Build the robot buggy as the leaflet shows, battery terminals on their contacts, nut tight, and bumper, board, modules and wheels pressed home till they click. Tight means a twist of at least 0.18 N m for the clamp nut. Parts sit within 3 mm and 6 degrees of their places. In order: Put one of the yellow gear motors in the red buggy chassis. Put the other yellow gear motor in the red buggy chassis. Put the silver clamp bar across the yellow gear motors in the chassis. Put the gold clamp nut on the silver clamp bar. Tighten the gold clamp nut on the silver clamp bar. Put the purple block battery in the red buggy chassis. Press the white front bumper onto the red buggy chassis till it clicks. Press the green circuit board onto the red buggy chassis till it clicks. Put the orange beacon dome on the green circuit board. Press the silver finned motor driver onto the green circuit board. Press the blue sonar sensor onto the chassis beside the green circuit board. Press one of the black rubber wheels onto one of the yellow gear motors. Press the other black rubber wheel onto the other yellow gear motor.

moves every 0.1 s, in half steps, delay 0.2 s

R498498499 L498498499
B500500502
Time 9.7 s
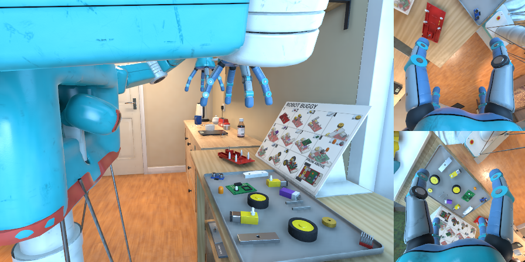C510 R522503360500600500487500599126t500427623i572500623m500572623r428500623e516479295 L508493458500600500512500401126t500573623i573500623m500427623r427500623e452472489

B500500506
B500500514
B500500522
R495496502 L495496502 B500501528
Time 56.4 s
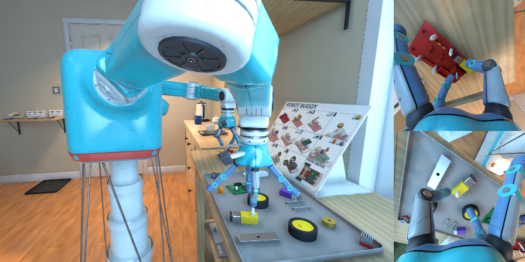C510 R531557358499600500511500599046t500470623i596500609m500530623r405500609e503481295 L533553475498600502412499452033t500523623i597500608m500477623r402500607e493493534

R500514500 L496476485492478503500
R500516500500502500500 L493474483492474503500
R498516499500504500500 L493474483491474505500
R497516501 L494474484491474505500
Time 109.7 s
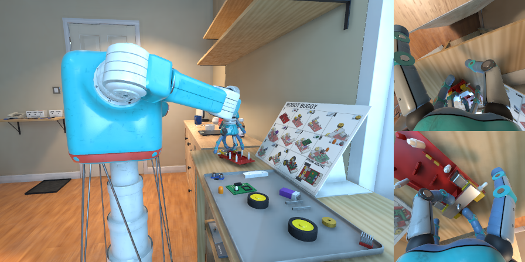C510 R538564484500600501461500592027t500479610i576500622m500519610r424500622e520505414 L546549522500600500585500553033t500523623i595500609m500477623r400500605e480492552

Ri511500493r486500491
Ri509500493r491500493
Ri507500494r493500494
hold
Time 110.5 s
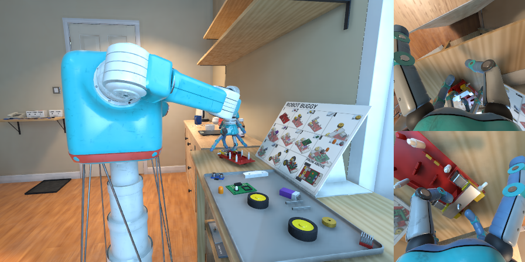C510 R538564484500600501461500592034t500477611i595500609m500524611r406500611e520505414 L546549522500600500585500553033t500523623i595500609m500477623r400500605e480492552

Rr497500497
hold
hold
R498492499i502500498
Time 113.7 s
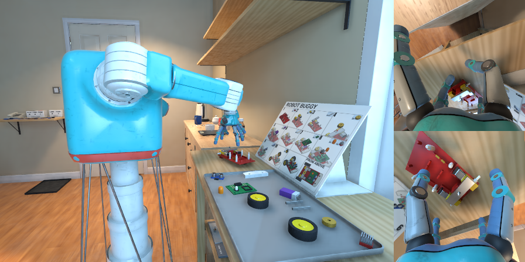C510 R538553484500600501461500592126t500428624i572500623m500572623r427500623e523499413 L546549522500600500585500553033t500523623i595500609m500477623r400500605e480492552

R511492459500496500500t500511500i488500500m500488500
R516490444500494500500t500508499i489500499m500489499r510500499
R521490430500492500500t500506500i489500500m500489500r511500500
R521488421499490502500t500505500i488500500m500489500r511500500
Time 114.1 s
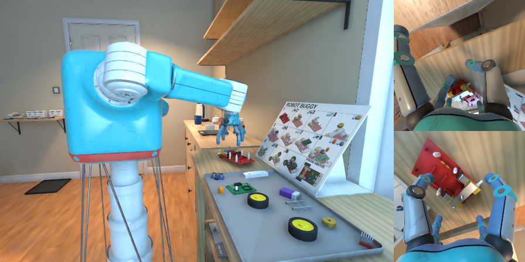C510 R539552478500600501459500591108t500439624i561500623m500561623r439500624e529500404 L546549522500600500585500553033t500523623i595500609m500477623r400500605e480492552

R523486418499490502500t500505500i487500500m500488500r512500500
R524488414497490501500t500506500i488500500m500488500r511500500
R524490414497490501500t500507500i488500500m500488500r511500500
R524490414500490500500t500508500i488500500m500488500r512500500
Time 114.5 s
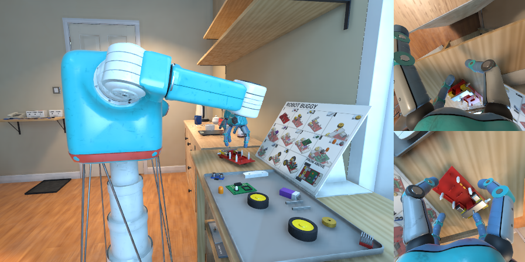C510 R544550460500600500452500588088t500446623i547500623m500548623r451500623e537502386 L546549522500600500585500553033t500523623i595500609m500477623r400500605e480492552

R524492414500490500500t500509500i488500500m500488500r512500500
R524498414499490502500t500509500i489500500m500488500r512500500e511496419
R523502416499492502500t500511500i495500500m500495500r505500500
R522502415500492500500t500512500i495500500m500495500r506500500
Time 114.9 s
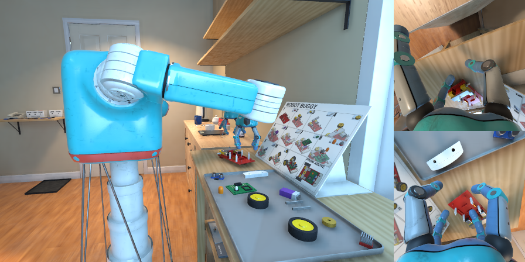C510 R550548441500600500445500584066t500456623i534500623m500535623r464500623e540502367 L546549522500600500585500553033t500523623i595500609m500477623r400500605e480492552

R523498416500490500500t500512500
R526496419500490500500t500506499i488500497m500488497r512500497
R526498419498490499500t500503500i499500500m500499500r502500500
R523500416498490499500t500507498i492500497m500491497r509500497
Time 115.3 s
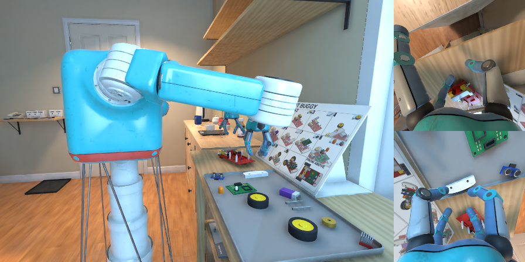C510 R555549422499600500440499580046t500469623i528500623m500529623r471500623e539502350 L546549522500600500585500553033t500523623i595500609m500477623r400500605e480492552

R522502413500490500500t500502500i505500501m500504501r497500501
R524500414500492500500i504500501r497500501
R526498415500492500500
R525498417500490500500
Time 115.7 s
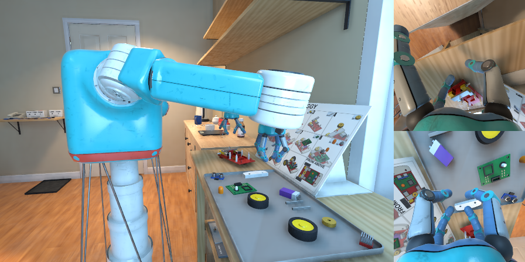C510 R560550403500600500434500575036t500474622i524500622m500523622r476500622e535500334 L545549522500600500585500553033t500523623i595500609m500477623r400500605e480492552

R525500417500490500500
R526500415500490500500
R525498417500490500500
R523498416498490499500
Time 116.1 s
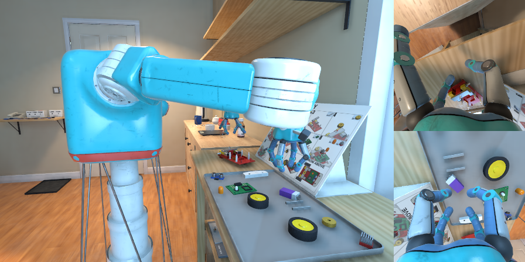C510 R566550384500600500429500570041t500472623i528500623m500527623r473500623e528497321 L546549522500600500585500553033t500523623i595500609m500477623r400500605e480492552

R522508419498492499500
R523528426500492500500
R520538436500492500500
R517538448500494500500
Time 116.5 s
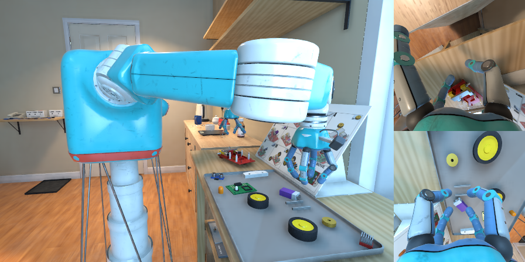C510 R571552366500600500424500565042t500472623i528500623m500527623r473500623e522496312 L545549522500600500585500553033t500523623i595500609m500477623r400500605e480492552

R514530462500496500500
R511520474
R505510485
hold
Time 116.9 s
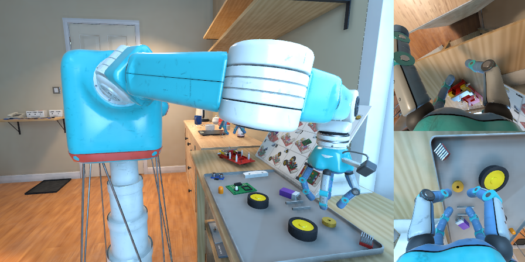C510 R575560356499600500421499561042t500472623i528500623m500527623r473500623e520498310 L545549522500600500585500553033t500523623i595500609m500477623r400500605e480492552

hold
hold
hold
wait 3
R498500499
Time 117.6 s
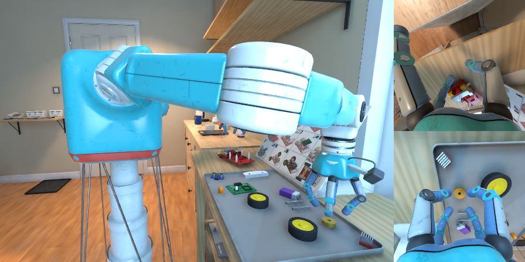C510 R575562355499600500421500561042t500472623i528500623m500527623r473500623e520498310 L545549522500600500585500553033t500523623i595500609m500477623r400500605e480492552

R498506499
R498512499500498500500e502500501
R498514499
R498518499
R498520499
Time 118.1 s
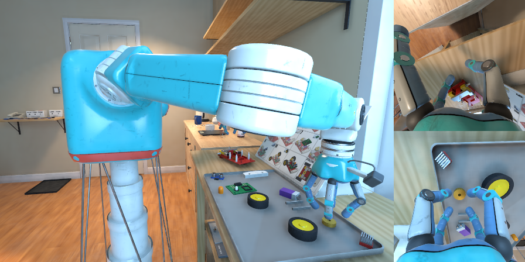C510 R575564355499600500421500561042t500472623i528500623m500527623r473500623e520498310 L545550522500600500585500553033t500523623i595500609m500477623r400500605e480492552

R498518499
R498514499
R498510499
R498504499
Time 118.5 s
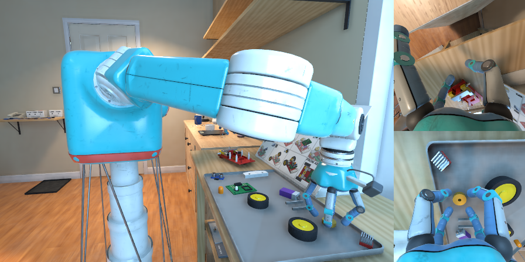C510 R575569355499600500421499561042t500472623i528500623m500527623r473500623e520501310 L546549522500600500585500553033t500523623i595500609m500477623r400500605e480492552

R498500499
hold
hold
Rt500504500i495500500m500495500r505500500
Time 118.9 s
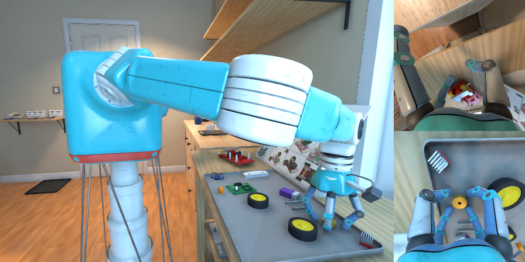C510 R575570355499600500421500561042t500472623i528500623m500527623r473500623e520501311 L545549522500600500585500553033t500523623i595500609m500477623r400500605e480492552

hold
Rt500504500i495500500r505500500
Rt500504500i495500500m500495500r506500500
Rt500504500i495500500m500495500r505500500
Rt500504500i495500500m500495500r505500500
Rt500504500i495500500m500495500r506500500
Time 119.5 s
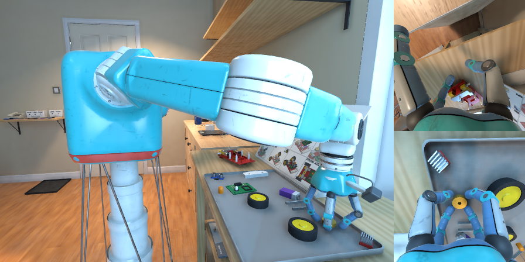C510 R575570355499600500421500561031t500478623i522500623m500522623r478500623e520501310 L545549522500600500585500553033t500523623i595500609m500477623r400500605e480492552

Rt500504500i495500500m500495500r506500500
Rt500504500i499500500m500495500r503500500
Rt500504498i491500496m500492496r508500496
Rt500515492i477500486m500478487r523500486
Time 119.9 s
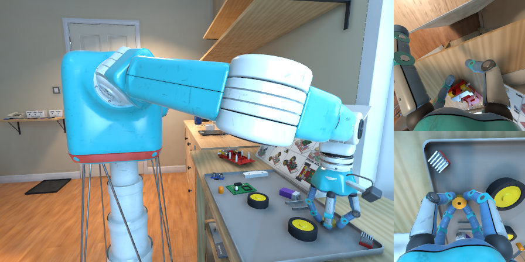C510 R575570355499600500421500561023t500481623i519500624m500517624r483500624e520501310 L545549522500600500585500553033t500523623i595500609m500477623r400500605e480492552

Rt500523485i466500475m500467475r534500474
Rt500525483i464500472m500465472r536500471
Rm500466473r535500472
R498496499
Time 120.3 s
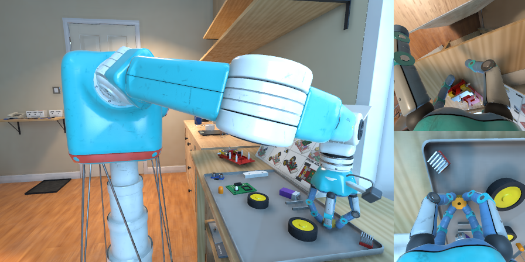C510 R575570354499600500421500561019t500483622i516500622m500515622r485500622e520501310 L546549522500600500585500553033t500523623i595500609m500477623r400500605e480492552

hold
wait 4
R500492500
R500488500
R498482499
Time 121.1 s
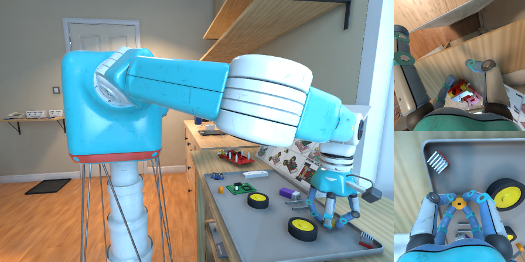C510 R575570354499600500421500561018t500484622i516500622m500515622r485500622e520501310 L546549522500600500585500553033t500523623i595500609m500477623r400500605e480492552

R498478499
R498476499
R498476499
R498476499
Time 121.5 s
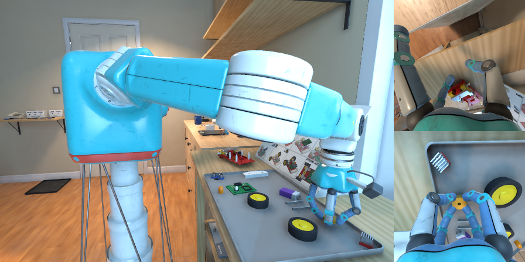C510 R575567354499600500421500561018t500484622i516500622m500515622r485500622e520499310 L545549522500600500585500553033t500523623i595500609m500477623r400500605e480492552

R498480499
R500484500
R499488502
hold
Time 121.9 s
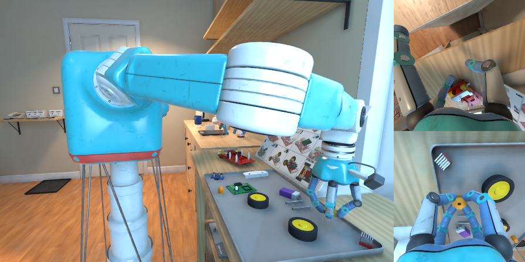C510 R575563354499600500421500561018t500484622i516500622m500515622r485500622e520498309 L545549522500600500585500553033t500523623i595500609m500477623r400500605e480492552

hold
hold
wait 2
R495488511500498500500
R489478526500494500500
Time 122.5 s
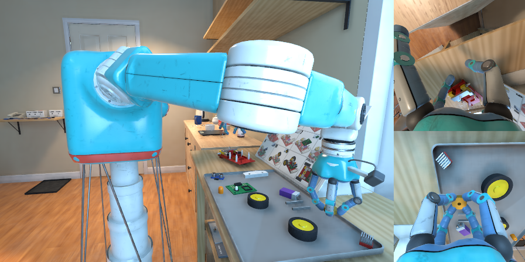C510 R576563355499600500421500561018t500484622i516500622m500515622r485500622e520498310 L546549522500600500585500553033t500523623i595500609m500477623r400500605e480492552

R484468541500488500500 L499496502
R481460553500484500500 L498494504
R478454563500482500500
R475454570500480500500
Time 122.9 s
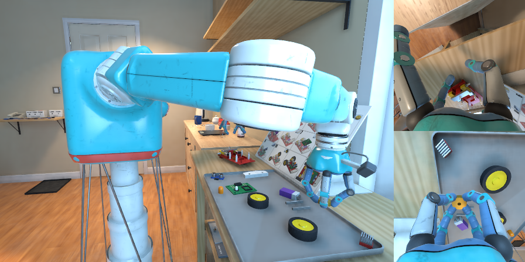C510 R573558361499600500417500556018t500484622i516500622m500515622r485500622e522497312 L546549523500600500585500553033t500523623i595500609m500477623r400500605e480492552

R476466568500478500500 L499496502
R476482566500474500500 L498496504
R478492567500472500500 L499496502
R477496569500470500500 L499496502
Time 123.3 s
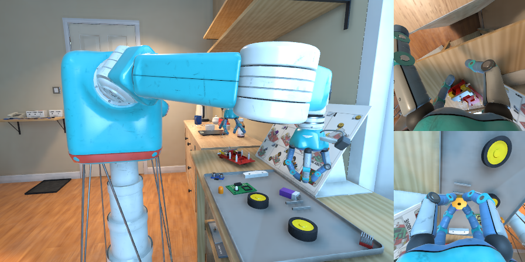C510 R569551376499600499409500542018t500484622i516500622m500515622r485500622e527496319 L546549523500600500585500553033t500523623i595500609m500477623r400500605e479492552

R477496569500470500500 L501496503
R479494570502470501500e524502547
R479494570502470501500 L499496502
R477496569501472498500 L498496504
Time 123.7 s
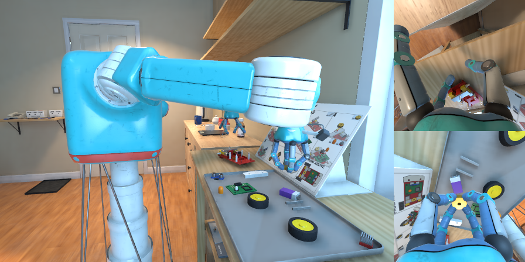C510 R565550392499600499402500520018t500484622i516500622m500515622r485500622e533498329 L546549524500600500585500553033t500523623i595500609m500477623r400500605e479492552

R476496571501472498500 L498498504
R476494573500470500500 L496498503
R476494571500470500500
R476494568500470500500 L499498502
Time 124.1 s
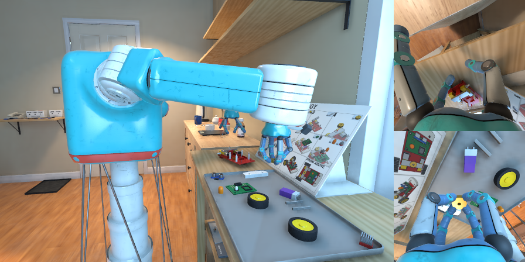C510 R560550408500600500400500497018t500484622i516500622m500515622r485500622e538500341 L546549524500600500585500553033t500523623i595500609m500477623r400500605e479492552

R475494566500470500500 L499496502
R476494566501472498500i466500474 L499496502
R476494568501472498500 L498496504
R475496570500470500500 L500496504
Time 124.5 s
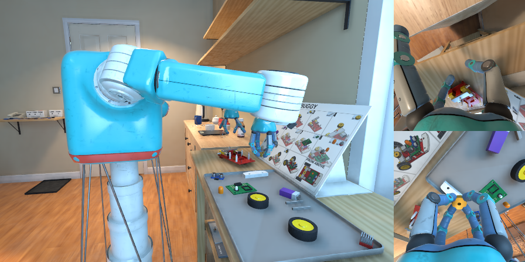C510 R556549423500600499403500474018t500484622i516500622m500515622r485500622e540500354 L546549525500600500585500553033t500523623i595500609m500477623r400500605e479492552

R476494571500470500500
R478494572500472500500
R478494572503470499500 L499496502
R478494572503470499500 L498498504
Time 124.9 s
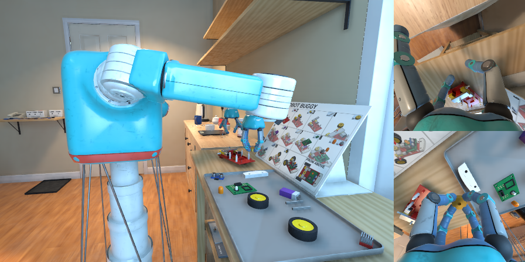C510 R551549439500600499412500453018t500484622i516500622m500515622r485500622e540499370 L546549526500600500585500553033t500523623i595500609m500477623r400500605e479492552

R479494570500470500500
R478496567500472500500 L499498502
R477502569500472500500 L499496502
R477510575501470498500 L499496502
